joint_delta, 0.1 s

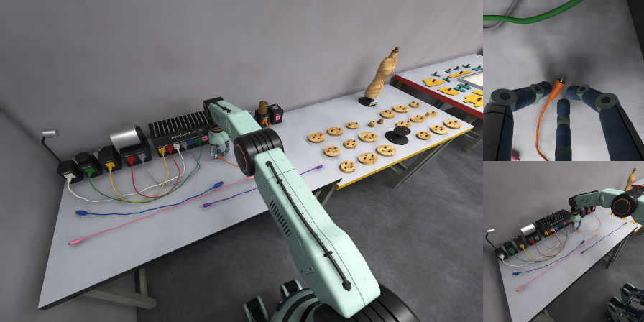R joints -4 65 34 0 72 64, 678 45 24, 0 0 -100, 50 -87 0, 18, tips 0 -26 147, 11 6 147, -10 6 146. Torso joints 255. Base. Camera 47 181 681, 62 -24 -75, -37 -93 0

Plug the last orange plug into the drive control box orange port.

R501502503500495496499t500500500i500500500m500500500
